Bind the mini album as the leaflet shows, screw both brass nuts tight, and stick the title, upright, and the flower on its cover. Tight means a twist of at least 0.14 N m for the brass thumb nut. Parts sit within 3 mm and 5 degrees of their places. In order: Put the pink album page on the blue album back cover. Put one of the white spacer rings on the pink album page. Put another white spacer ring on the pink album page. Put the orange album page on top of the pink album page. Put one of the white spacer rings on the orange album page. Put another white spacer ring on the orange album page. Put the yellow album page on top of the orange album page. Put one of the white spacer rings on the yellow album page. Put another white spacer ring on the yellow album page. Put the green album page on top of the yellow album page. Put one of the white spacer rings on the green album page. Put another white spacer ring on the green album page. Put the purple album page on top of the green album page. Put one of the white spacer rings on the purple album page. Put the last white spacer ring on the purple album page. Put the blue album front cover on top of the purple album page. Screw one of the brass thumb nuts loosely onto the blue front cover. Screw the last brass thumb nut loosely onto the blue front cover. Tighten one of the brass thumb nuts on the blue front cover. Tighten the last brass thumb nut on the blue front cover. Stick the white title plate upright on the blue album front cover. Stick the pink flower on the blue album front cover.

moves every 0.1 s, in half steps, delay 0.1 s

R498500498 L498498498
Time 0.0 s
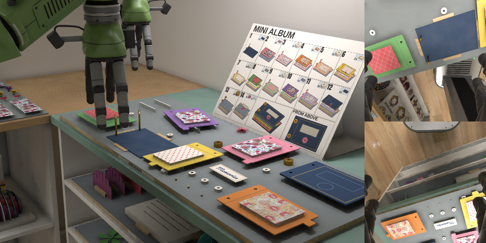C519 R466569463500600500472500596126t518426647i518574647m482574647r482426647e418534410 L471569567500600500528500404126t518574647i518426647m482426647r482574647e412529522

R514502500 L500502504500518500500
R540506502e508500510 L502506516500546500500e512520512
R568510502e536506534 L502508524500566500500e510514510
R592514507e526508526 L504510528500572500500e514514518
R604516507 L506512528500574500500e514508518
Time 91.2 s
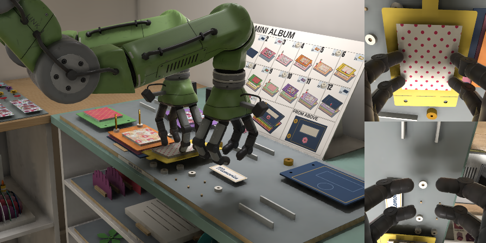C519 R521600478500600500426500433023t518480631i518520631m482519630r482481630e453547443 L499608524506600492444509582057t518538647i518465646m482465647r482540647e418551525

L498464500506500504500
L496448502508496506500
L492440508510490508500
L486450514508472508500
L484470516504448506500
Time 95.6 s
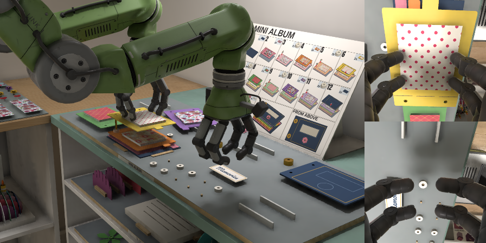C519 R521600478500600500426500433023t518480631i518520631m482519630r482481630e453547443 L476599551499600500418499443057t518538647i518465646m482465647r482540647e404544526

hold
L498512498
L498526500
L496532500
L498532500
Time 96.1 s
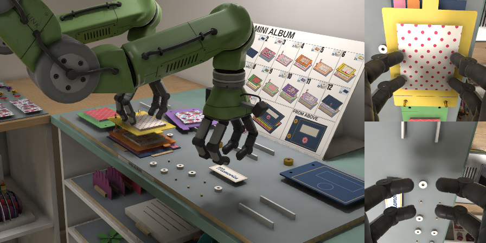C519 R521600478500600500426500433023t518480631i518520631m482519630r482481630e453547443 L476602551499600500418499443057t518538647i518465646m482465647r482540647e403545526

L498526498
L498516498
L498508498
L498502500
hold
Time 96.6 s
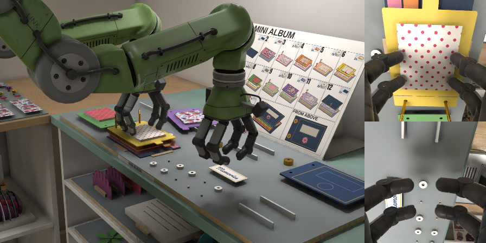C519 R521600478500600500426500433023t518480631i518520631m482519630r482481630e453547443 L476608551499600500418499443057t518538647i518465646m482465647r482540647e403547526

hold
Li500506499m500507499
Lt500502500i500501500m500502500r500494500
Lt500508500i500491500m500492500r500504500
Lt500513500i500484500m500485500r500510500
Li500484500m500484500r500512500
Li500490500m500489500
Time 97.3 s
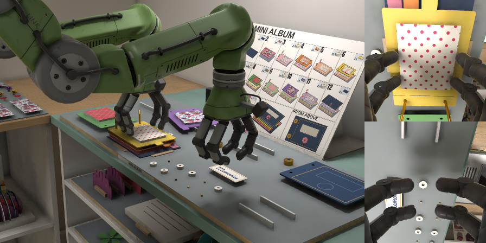C519 R521600478500600500426500433023t518480631i518520631m482519630r482481630e453547443 L475608551499600500418500443076t518547647i518456647m482456647r482545647e403547526

hold
hold
R496500502
R480500518500504500500
R460498536500508498500 L498496498
R442498556500512500500 L498476500
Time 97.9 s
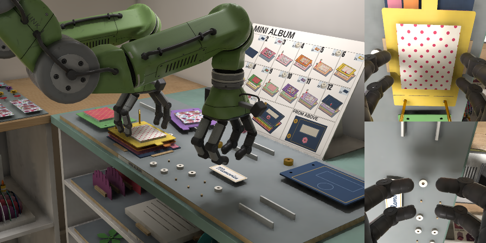C519 R520600480500600500425500434023t518480631i518520631m482519630r482481630e452547443 L476608551499600500418500443086t518551647i518449647m482449647r482551647e403547526

R430496570500516500500 L496454502
R423496575500518500500 L490446510500510500500e502488502
R423498575502518500500 L484450520498524500500e500492502
R423500575502518502500e504506500 L476466530498546500500e496500502
R423502575502516502500e506496504 L472482540500562500500e494508502
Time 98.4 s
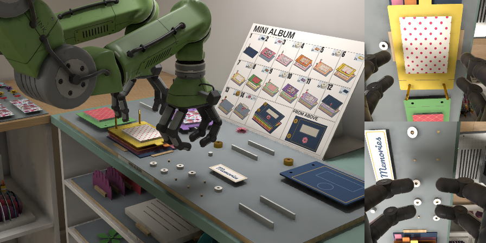C519 R502600497501600499417500445023t518480631i518520631m482519630r482481630e451549441 L474598553500600500414500450086t518551647i518449647m482449647r482551647e402545526

R426516574502514502500 L466496546500572502500
R432528570502510502500 L462498550500574502500
R446534556 L462500550502574500500
R462532538502502502500 L464500548502572500500
R480520518 L462500548500572500500
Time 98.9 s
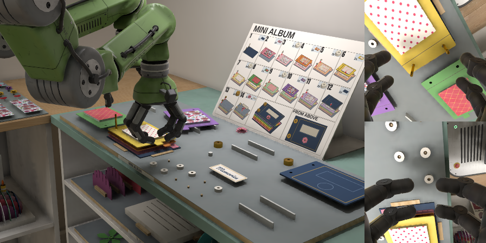C519 R484605515501600499411500454023t518480631i518520631m482519630r482481630e454551445 L465596565500600499401500510086t518551647i518449647m482449647r482551647e401547527

L462498548500572500500
L462498548502574500500
L464498548502574500500
L464498548502572500500
L462500548502572500500
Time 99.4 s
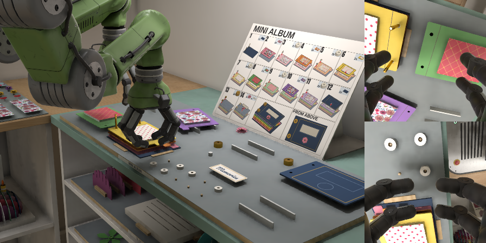C519 R482607518500600500411500454023t518480631i518520631m482519630r482481630e454552446 L456596579500600499428501570086t518551647i518449647m482449647r482551647e401550528

L462498550502574502500
L464498548502574502500
L464498548502574500500
L462500548502572500500
L464500546502572500500
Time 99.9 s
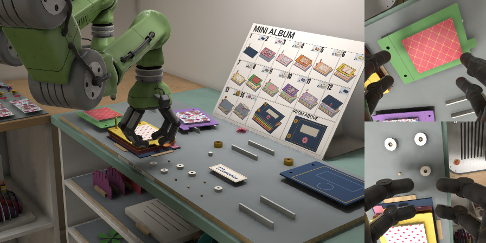C519 R482607518500600500411500454023t518480631i518520631m482519630r482481630e454552446 L446596592500600499488501599086t518551647i518449647m482449647r482551647e402553532

L464502544500570500500
L464506548502560500500
L462512550502544500500
L464516546502524502500
L468516540
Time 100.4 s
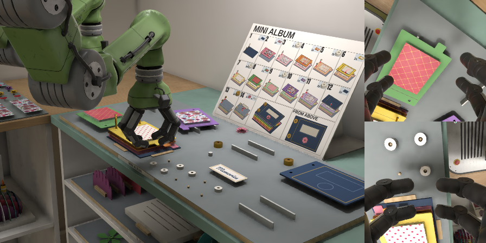C519 R482607518500600500411500454023t518480631i518520631m482519630r482481630e454552446 L436598605501600499543500590086t518551647i518449647m482449647r482551647e403555539

L480508522
L492500506
hold
L500498496
hold
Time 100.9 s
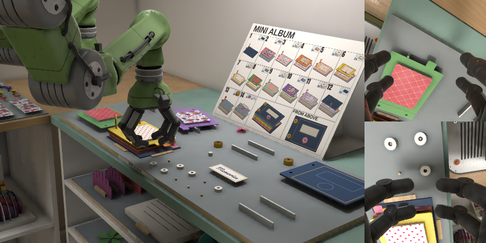C519 R482607518500600500411500454023t518480631i518520631m482519630r482481630e454552446 L432600611500600500546500589086t518551647i518449647m482449647r482551647e403556542

hold
L502500498
hold
hold
hold
R500516498
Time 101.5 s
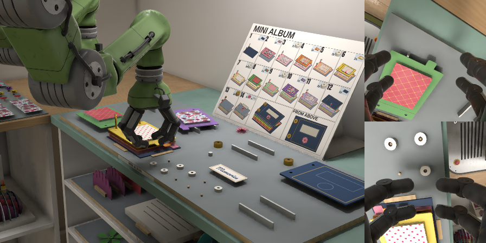C519 R482607518500600500411500454023t518480631i518520631m482519630r482481630e454552446 L432600611500600500546500589086t518551647i518449647m482449647r482551647e404556542

R498532498
R498536498
R500534498 L500498498
R500530498
R500526498
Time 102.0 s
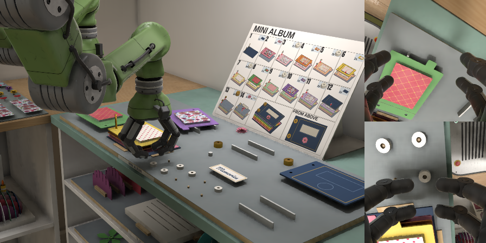C519 R482615518500600500411500454023t518480631i518520631m482519630r482481630e454553446 L432600611500600500546500589086t518551647i518449647m482449647r482551647e404556542

R498516496
hold
hold
hold
Rt500505499i500495500m500495500r500505500
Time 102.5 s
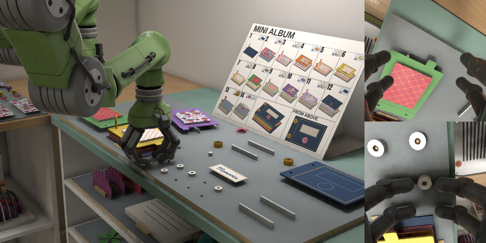C519 R482618518500600500411500454023t518480631i518520631m482519630r482481630e454554446 L432600611500600500546500589086t518551647i518449647m482449647r482551647e404556542

hold
Rt500505500i500495500
Rt500503500i500495500m500495500r500505500
Rt500502500i500495500m500495500r500505500
Rt500503500i500495500r500505500
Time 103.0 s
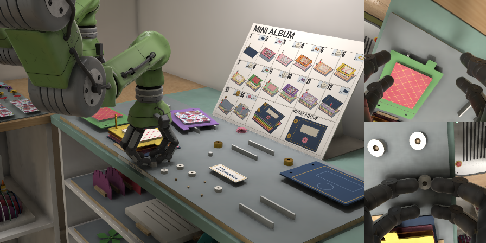C519 R482618518500600500411500454011t518486631i518513631m482513630r482486630e454554446 L433600611500600500546500589086t518551647i518449647m482449647r482551647e404556542

Rt500499500i500499500m500495500r500505500
Ri500500499m500495500r500505500
Ri500500499m500495500r500505500
Rt500501500i500499500m500500499r500501500
Rt500504499i500495498m500498498r500503498
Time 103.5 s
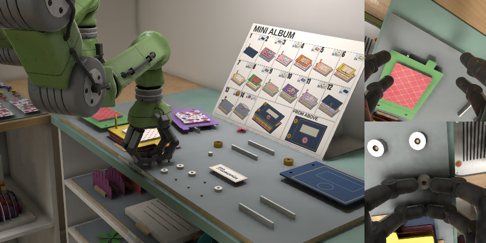C519 R482618518500600500411500454011t518486631i518513631m482507631r482493631e454554446 L433600611500600500546500589086t518551647i518449647m482449647r482551647e404556542

Rt500506497i500492496m500495496r500505496
Ri500492496
R500494498t500505497
R500482498m500495498
R500466498
R500450498i500491496
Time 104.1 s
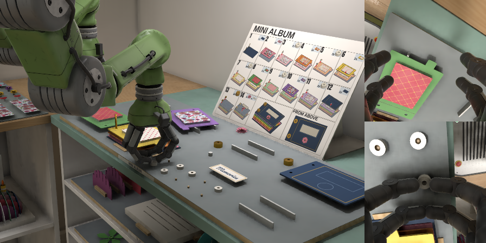C519 R482617518500600500411500454010t518487631i518513631m482506629r482494629e454554446 L433600611500600500546500589086t518551647i518449647m482449647r482551647e404556542

R498434502
R496422506
R484428524
R466450556
R453474582
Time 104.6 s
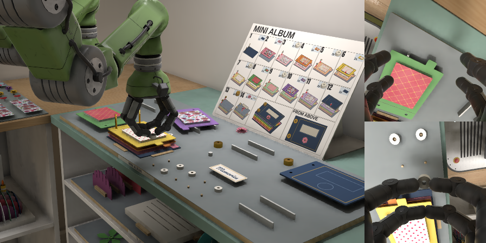C519 R481600520500600501411500454010t518486631i518512631m482506629r482494629e455550448 L432600611500600500546500589086t518551647i518449647m482449647r482551647e404556542

R447488594
R443496596
R441498598
R441498596
R443498596
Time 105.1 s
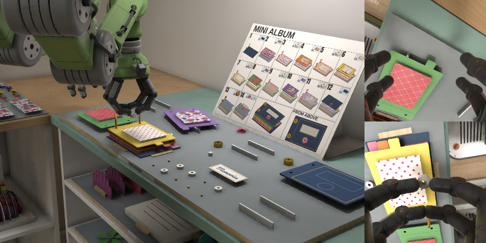C519 R467597544500600499411500454010t518486631i518512631m482506629r482494629e457547469 L433600611500600500546500589086t518551647i518449647m482449647r482551647e404556542

R449498588
R456498574
R470498550
R486498522
hold
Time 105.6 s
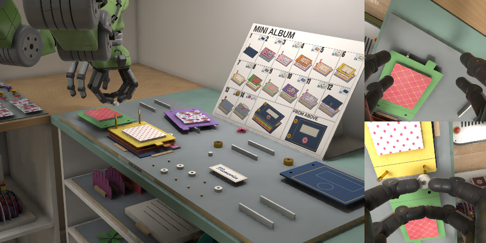C519 R455597565500600499411500454009t518487631i518511631m482506629r482494629e454541489 L432600611500600500546500589086t518551647i518449647m482449647r482551647e404556542

hold
hold
hold
R502512494
R504522488
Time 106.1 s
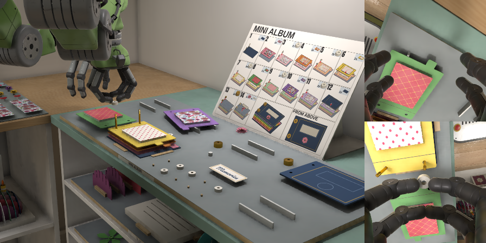C519 R455597566500600500411500454009t518487631i518511631m482506629r482494629e454541489 L433600611500600500546500589086t518551647i518449647m482449647r482551647e404556542

R502524488
R500520492
R500516496
R500514496
R500512498
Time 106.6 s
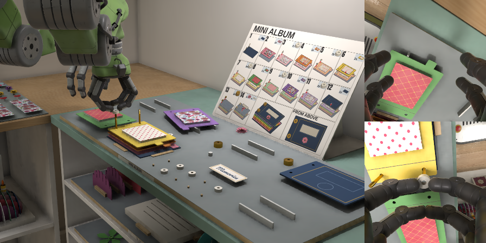C519 R455602564500600500411500454009t518487631i518511631m482506629r482494629e454544487 L432600611500600500546500589086t518551647i518449647m482449647r482551647e404556542

R500512498
R500508498
hold
hold
hold
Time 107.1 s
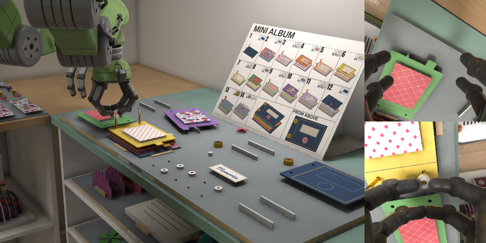C519 R455605565500600500411500454009t518487631i518511631m482506629r482494629e454544487 L432600611500600500546500589086t518551647i518449647m482449647r482551647e404556542

hold
R500516496
R500534496
R500536498
R500526498
R498514496
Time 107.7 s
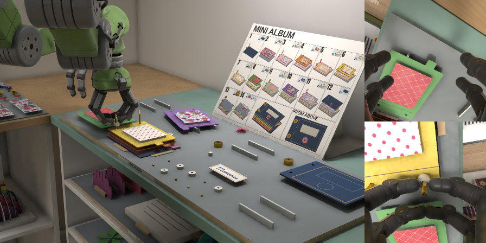C519 R455611565500600500411500454009t518487631i518512631m482506629r482494629e454545487 L432600611500600500546500589086t518551647i518449647m482449647r482551647e404556542

hold
hold
hold
R500500498t500504498i500494497m500496498r500504498
Rt500501499i500498499m500499499r500501499
Rt500499500i500501500m500501500r500499500
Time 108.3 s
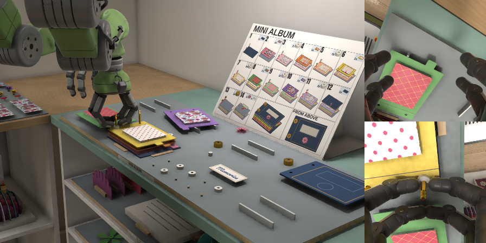C519 R455612564500600500411500454009t518487631i518512631m482506629r482494629e454546487 L432600611500600500546500589086t518551647i518449647m482449647r482551647e404556542

Rt500498500r500499500
Rt500497500i500503500m500502500r500498500
Rt500495500i500506500m500509500r500492500
Rt500494500i500507500m500512501r500489501
Rt500497500r500490501
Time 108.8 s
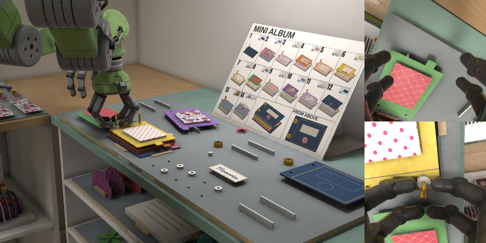C519 R455612565500600500411500454017t518482631i518515631m482511629r482489630e454546487 L432600611500600500546500589086t518551647i518449647m482449647r482551647e404556542

hold
hold
hold
hold
R500494498
R500474498
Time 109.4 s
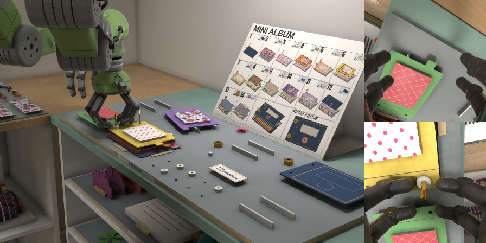C519 R455612564500600500411500454023t518480631i518519631m482519631r482481631e454546487 L432600611500600500546500589086t518551647i518449647m482449647r482551647e404556542

R502454496
R510440484
R522440470
R542460446
R560484426
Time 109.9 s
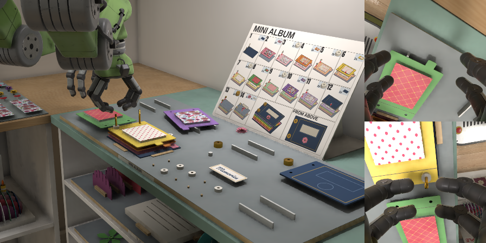C519 R458600561500600501411500454023t518480631i518519631m482519631r482481631e455545484 L432600611500600500546500589086t518551647i518449647m482449647r482551647e404556542

R571498414
R573500414
R573500414
R569500414
R569502414
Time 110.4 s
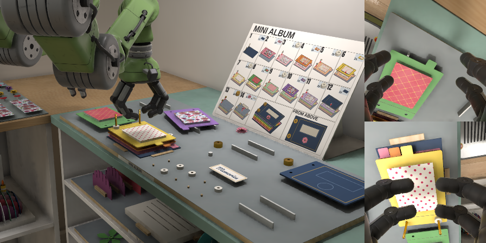C519 R477599539499600501411500454023t518480631i518519631m482519631r482481631e458549466 L433600611500600500546500589086t518551647i518449647m482449647r482551647e404556542

R571508414
R569520416
R563532420
R550536436
R536534456
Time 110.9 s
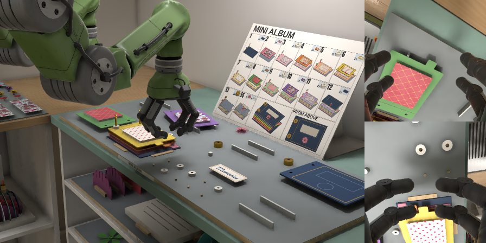C519 R494604518499600501411500454023t518480631i518519631m482519631r482481631e457551452 L432600611500600500546500589086t518551647i518449647m482449647r482551647e404556542

R518522476
hold
hold
hold
R500514500
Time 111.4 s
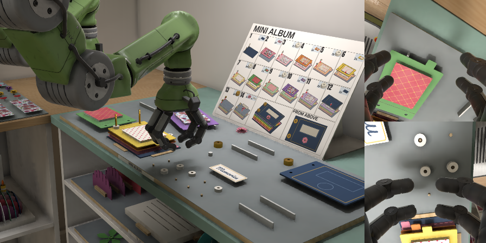C519 R497607514500600500411500454023t518480631i518519631m482519631r482481631e457552449 L433600611500600500546500589086t518551647i518449647m482449647r482551647e404556542

R498532500
R498538498
R498534498
R498530498
R498526498
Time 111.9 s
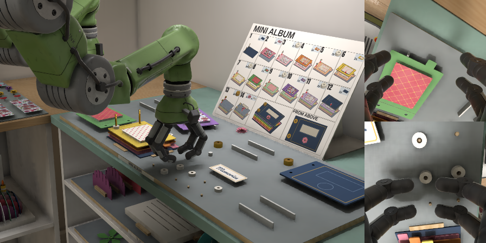C519 R497615515500600500411500454023t518480631i518519631m482519631r482481631e457554449 L433600611500600500546500589086t518551647i518449647m482449647r482551647e404556542

R498514498
hold
hold
Rt500504500i500496499m500497500r500503500
Rt500506500i500494499m500495500r500505500
hold
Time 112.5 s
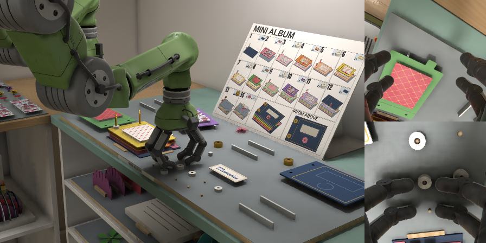C519 R497618514500600500411500454022t518481631i518519631m482519631r482481631e456555449 L432600611500600500546500589086t518551647i518449647m482449647r482551647e404556542

Rt500504500i500495500m500495500r500505500
Rt500503500i500495500m500495500r500505500
Ri500495500m500495500r500505500
Rt500498500i500500499m500495500r500505500
R500500498t500498499i500500499m500495500r500505500
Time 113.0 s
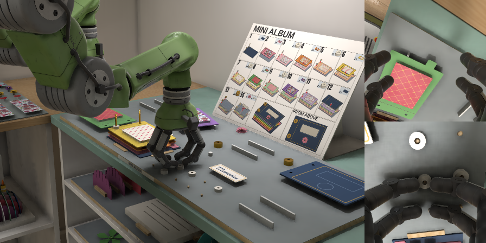C519 R497618515500600500411500454010t518487631i518513631m482511631r482489631e456555449 L433600611500600500546500589086t518551647i518449647m482449647r482551647e404556542

Rm500495500r500505500
Rt500501499i500499500m500500499r500501499
Rt500504499i500496499m500497498r500503498
Rt500503500i500498500m500497500r500503500
Rt500505500i500500501
